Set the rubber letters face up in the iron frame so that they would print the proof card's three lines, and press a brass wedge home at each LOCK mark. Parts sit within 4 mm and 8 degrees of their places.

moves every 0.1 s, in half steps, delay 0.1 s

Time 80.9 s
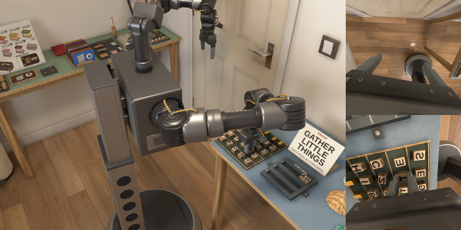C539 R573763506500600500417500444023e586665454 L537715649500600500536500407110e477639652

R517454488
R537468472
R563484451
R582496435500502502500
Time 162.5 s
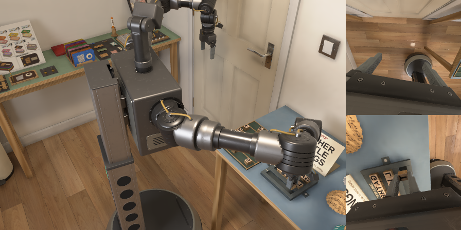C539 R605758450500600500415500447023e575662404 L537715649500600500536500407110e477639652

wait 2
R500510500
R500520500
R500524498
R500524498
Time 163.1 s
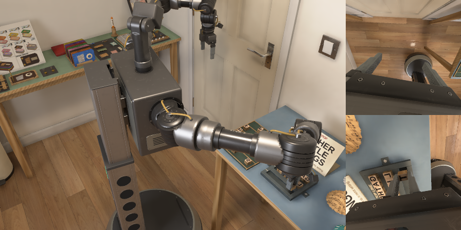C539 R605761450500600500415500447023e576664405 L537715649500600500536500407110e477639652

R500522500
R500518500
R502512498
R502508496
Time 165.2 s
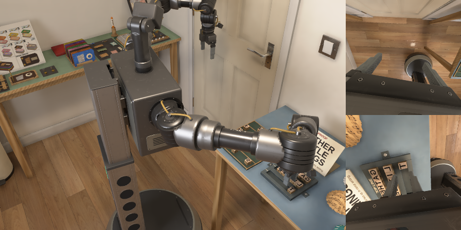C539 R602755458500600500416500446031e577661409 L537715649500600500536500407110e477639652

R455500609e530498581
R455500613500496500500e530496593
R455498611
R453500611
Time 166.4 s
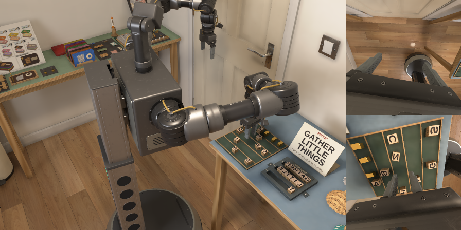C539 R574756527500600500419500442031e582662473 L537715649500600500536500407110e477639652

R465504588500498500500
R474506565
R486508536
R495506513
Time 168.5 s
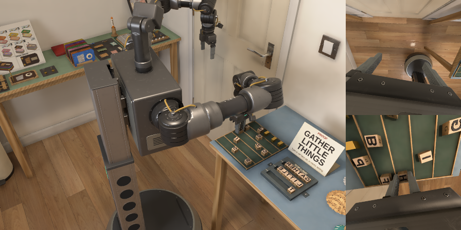C539 R569766542500600500419500441023e578671488 L537715649500600500536500407110e477639652

hold
R500496498
R500490498
R500472500
R500456498e500462496
R505452485
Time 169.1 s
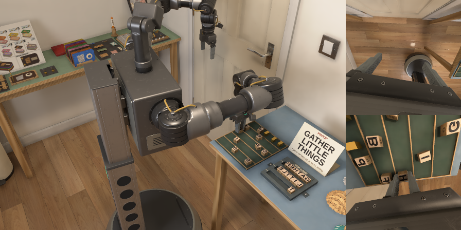C539 R568763542500600500419500441023e578667487 L537715649500600500536500407110e477639652

R512460465
R527476431
R540490401500502502500
R546500383500504502500
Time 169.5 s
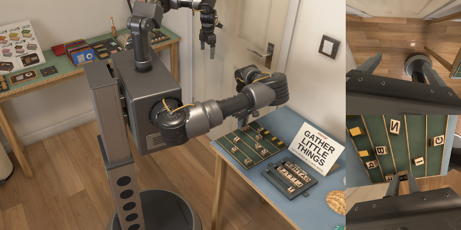C539 R572756532500600500419500441023e582662474 L537715649500600500536500407110e477639652

R548500377e524492377
R548500375500502500500e514490378
R548500375500504500500e506490377
R548500375
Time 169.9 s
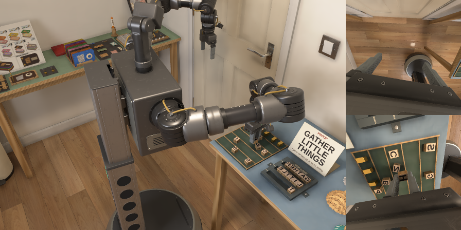C539 R582756507500600501418500443023e586661448 L537715649500600500536500407110e477639652

R550500374498502500500
R549500372498504500500
R548500375
R548500377e471498394
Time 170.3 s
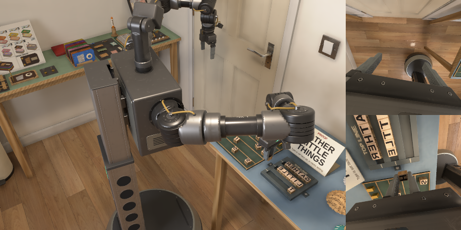C539 R592756481499600500416500445023e582661424 L537715649500600500536500407110e477639652

R546500381500502498500e469498409
R538504400500504500500e470500425
R527510427
R516510460
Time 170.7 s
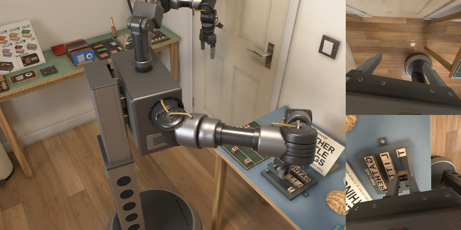C539 R601756458499600501415500447023e576661408 L537715649500600500536500407110e477639652

R507508485
hold
hold
hold
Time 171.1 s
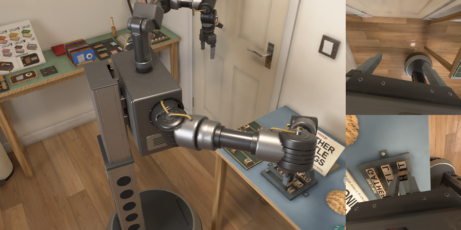C539 R602758455499600500415500447023e576662407 L537715649500600500536500407110e477639652

hold
R500510498
R502520498
R502526498
R500524500
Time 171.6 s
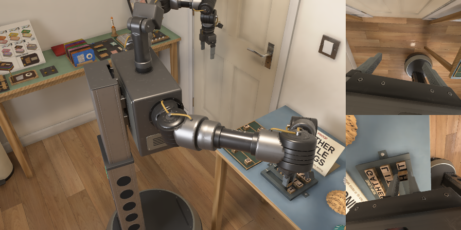C539 R602760454500600500415500447023e576664407 L537715649500600500536500407110e477639652

R498522500500500498500
R500516500
R500512498
R502508498
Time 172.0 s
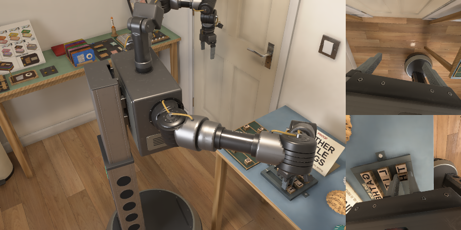C539 R602765454500600500415500447023e577666407 L537715649500600500536500407110e477639652

R502504498
R502500498
hold
hold
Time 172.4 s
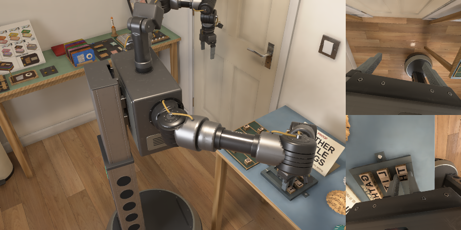C539 R602765454500600500415500447023e577667407 L537715649500600500536500407110e477639652

R502500498500500500514
R502500498500500500508
hold
hold
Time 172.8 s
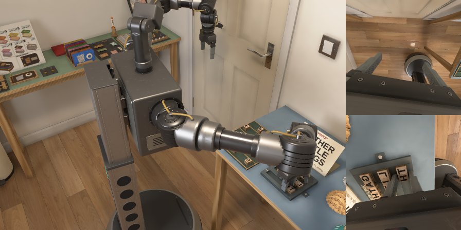C539 R603765454500600500415500447036e577667407 L537715649500600500536500407110e477639652

hold
hold
R498498502
R498494500
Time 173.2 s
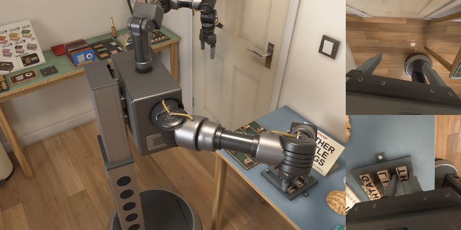C539 R602765454500600500415500447031e577667407 L537715649500600500536500407110e477639652

R500482500
R500466500
R491456513
R479458534500498500500
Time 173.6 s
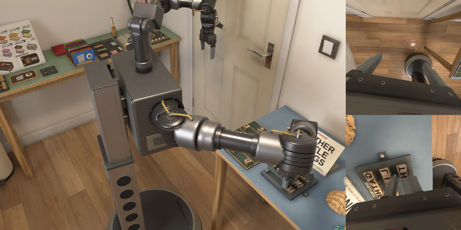C539 R602759455500600500415500447031e576664406 L537715649500600500536500407110e477639652

R466470562498494500500e516476541
R451486591498492500500e527484566
R439498611500492500500e531492585
R435502615500492502500e530498595
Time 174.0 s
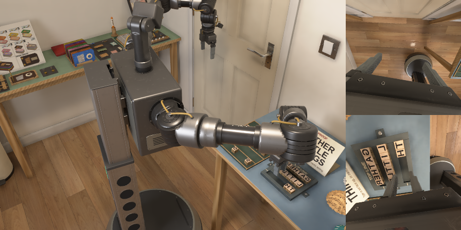C539 R593756472501600500418500443031e581660419 L537715649500600500536500407110e477639652

R433500615500490502500e527500604
R433500617500490500500e522500614
R433500615500490500500e514500619
R433500615500492500500e506500622
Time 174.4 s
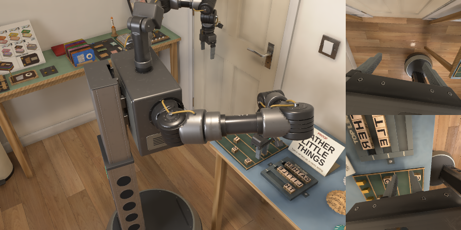C539 R579756496500600499422500437031e585660442 L537715649500600500536500407110e477639652

R433500615502492502500e496500623
R435500613502490500500e490504620
R444500602500492500500e485508610
R454504579500494500500e483510588
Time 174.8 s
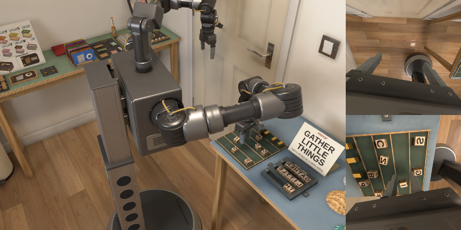C539 R566756519500600500426500433031e584661467 L537715649500600500536500407110e477639652

R471508551e488510556
R486508523502498500500e493508527
R497506506
hold
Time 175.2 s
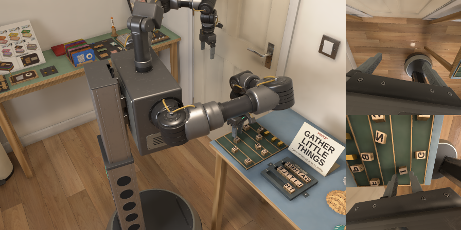C539 R562757526500600500427500432031e582662475 L537715649500600500536500407110e477639652

hold
hold
R500512500
R500526498
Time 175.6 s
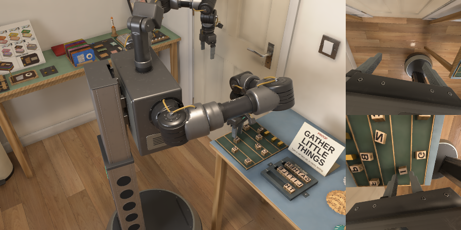C539 R562758526500600500427500431031e582663475 L537715649500600500536500407110e477639652

R500536498
R502536500
R500528500
R500518500
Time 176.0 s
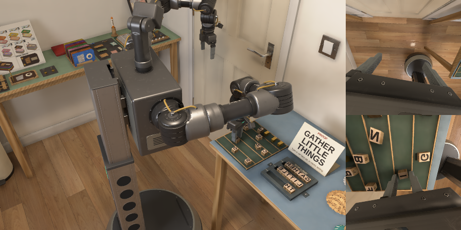C539 R562765526500600500427500431031e582669476 L537715649500600500536500407110e477639652

R500508500
hold
hold
hold
R500500500500498500469
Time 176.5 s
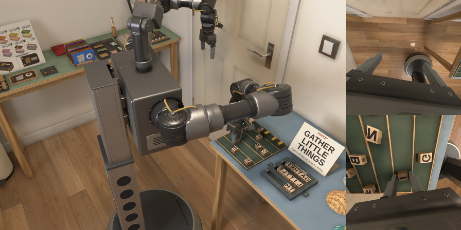C539 R562766526500600500427500431031e582669476 L537715649500600500536500407110e477639652

hold
hold
hold
hold
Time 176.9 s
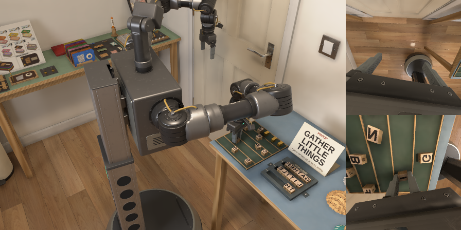C539 R562766526500600500428500431023e582669476 L537715649500600500536500407110e477639652

hold
R500498500
R500494500
R500482498
R500464498
R503452492500502500500
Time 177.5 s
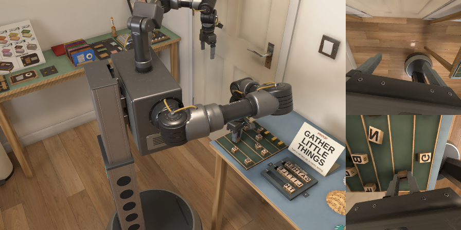C539 R562762526500600500428500431023e582667475 L537715649500600500536500407110e477639652

R510454481
R526468455500504502500
R542486423500506502500e514478418
R554498402500508500500e516488396
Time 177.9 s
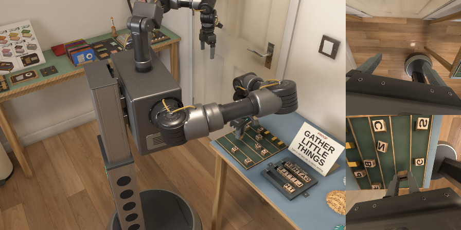C539 R567756517500600500426500433023e584661464 L537715649500600500536500407110e477639652

R561500389500510500500e510492382
R563500385498510500500e505498375
R563498387498510500500e496500382
R563500387498510500500e489500387
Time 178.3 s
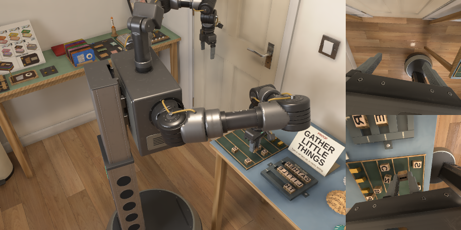C539 R580756494500600500421500438023e585660439 L537715649500600500536500407110e477639652

R563500389500510500500e481498391
R563500387500510500500
R561500389500510500500
R554504400500508498500
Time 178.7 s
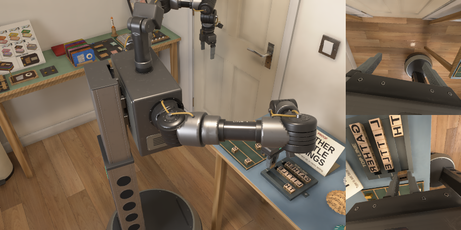C539 R593756471499600500417499444023e580661417 L537715649500600500536500407110e477639652

R542506423500506498500
R527508451498504498500
R514510477
R505508493
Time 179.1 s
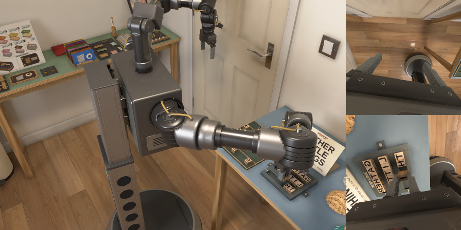C539 R599757459500600500415500447023e577662409 L537715649500600500536500407110e477639652

hold
hold
hold
R500508500
R500518500
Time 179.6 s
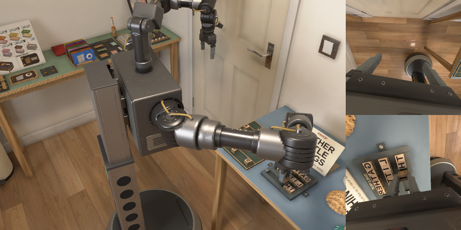C539 R600758459500600500415500447023e577663409 L537715649500600500536500407110e477639652

R500526500e505510506
R500526500e502506502
R500522498
R500518498
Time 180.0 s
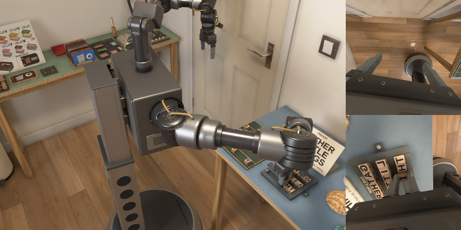C539 R599764459500600500415500447023e578665410 L537716649500600500536500407110e477640652

R502510498
R502508498
R502504498
hold
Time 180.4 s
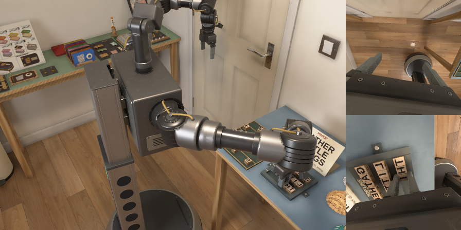C539 R600765458500600500415500447023e578666410 L537715649500600500536500407110e477639652

hold
R502500498500500500515
R502500498500500500508
hold
R500500500
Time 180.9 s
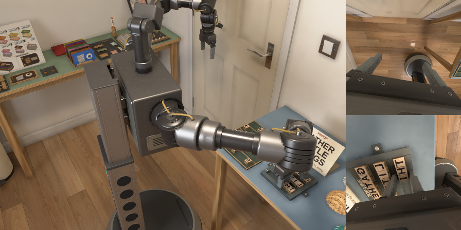C539 R600765458500600500415500447036e578666410 L537715649500600500536500407110e477639652

hold
hold
R500498500
R500494500
R500482500
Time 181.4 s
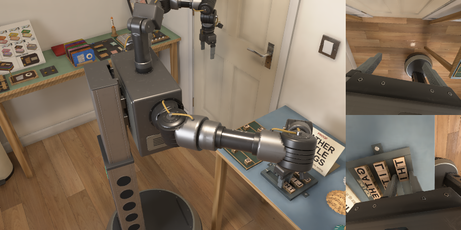C539 R600765458500600500415500447031e578666410 L537715649500600500536500407110e477639652

R498464502
R495456513500494500500
R491458531500480500500
R484472556500464500500
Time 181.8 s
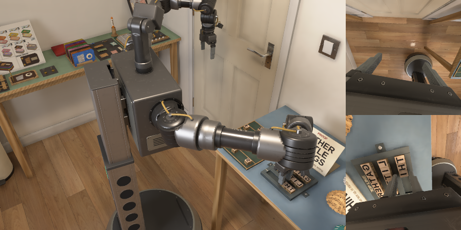C539 R599758460500600500417500444031e578662411 L537715649500600500536500407110e477639652

R478486585500448502500
R474498601500438502500e529488588
R470500606500434500500e526490596
R471500607500432500500e520488602
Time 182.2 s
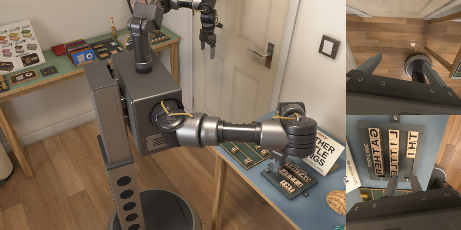C539 R595756477500600500444500417031e583659427 L537715649500600500536500407110e477639652

R468502606500434500500
R470498606500434500500
R470500606500434500500
R475502595502440500500
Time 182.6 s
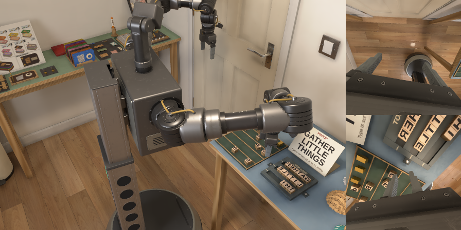C539 R589756499500600499489499401031e585658449 L537715649500600500536500407110e477639652

R479506574502454500500
R487506546500470500500
R494508521500486500500
R501506506
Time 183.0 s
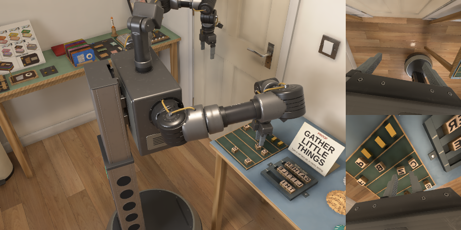C539 R585757513500600499519499402031e585659460 L537715649500600500536500407110e477639652

hold
R500500500
hold
hold
R500512500
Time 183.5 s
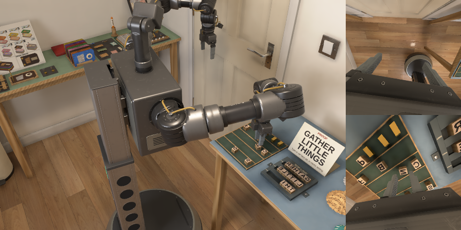C539 R585757513500600500519500402031e585659460 L537715649500600500536500407110e477639652

R500526500e501512508
R500536498
R500534500
R498528500
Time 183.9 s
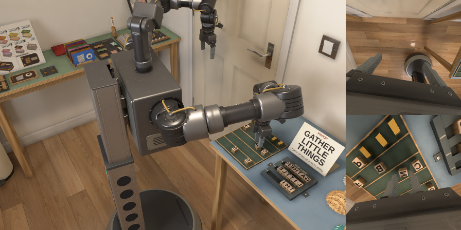C539 R585763513500600500519500402031e585663461 L537715649500600500536500407110e477639652

R500518500
R500508498
hold
hold
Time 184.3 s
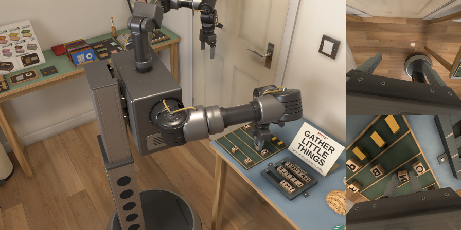C539 R585766513500600500519500402031e585665461 L537715649500600500536500407110e477639652

R500500500
R500500500500498500469
hold
R500500500500500500500
hold
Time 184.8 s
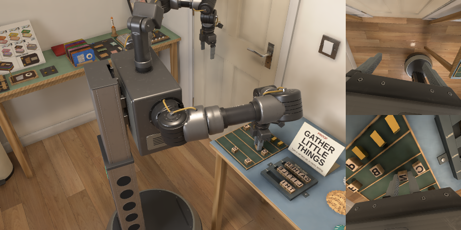C539 R585766513500600500520500402023e585665461 L537715649500600500536500407110e477639652

R500498500
R500496500
R500490500
R500474500
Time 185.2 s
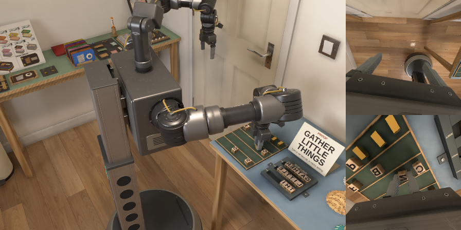C539 R585765513500600500519500402023e585664461 L537715649500600500536500407110e477639652

R500456496500502500500
R502452484500510500500
R509460465500524500500
R517476430500548500500
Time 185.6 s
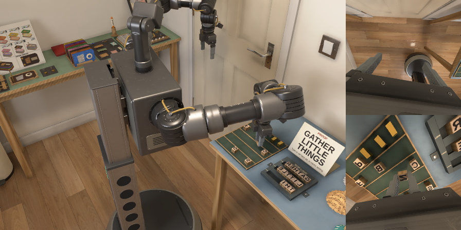C539 R586757510500600500512500401023e585658456 L537715649500600500536500407110e477639652

R524492397500570500500e502496397
R528500377500582502500e496502380
R531500370500588500500e488504377
R531500370500590500500
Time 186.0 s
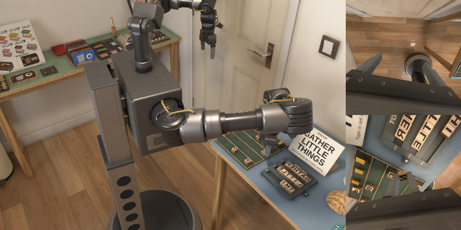C539 R591756487500600500458500409023e584659433 L537715649500600500536500407110e477639652

R528502375500586500500
R522504399500570500500
R517510426498552500500
R510510459498530500500
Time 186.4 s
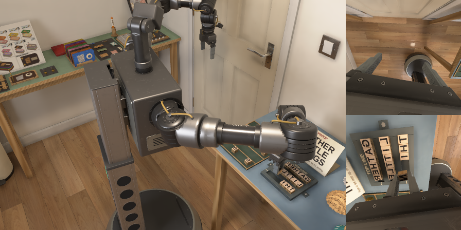C539 R596757465500600501418500443023e579662413 L537715649500600500536500407110e477639652

R504508483
R502504498
R500502500500500500500
hold
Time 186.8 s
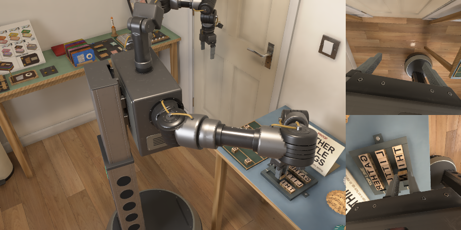C539 R597758463500600500415500447023e578663412 L537715649500600500536500407110e477639652

hold
R500510500
R500520500
R500526500
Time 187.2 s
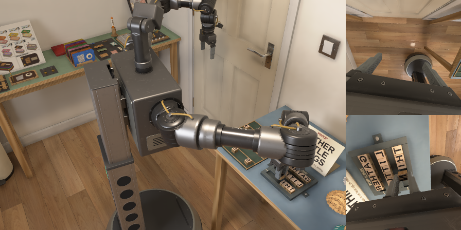C539 R597760463500600500415500447023e579664412 L537715649500600500536500407110e477639652

R500524500
R500522498
R502516498
R502512498e503498506
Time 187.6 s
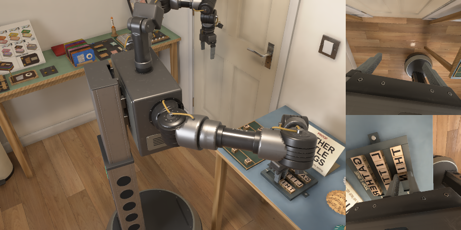C539 R597764463500600500415500447023e579667412 L537715649500600500536500407110e477639652

R502508498e500498500
hold
hold
hold
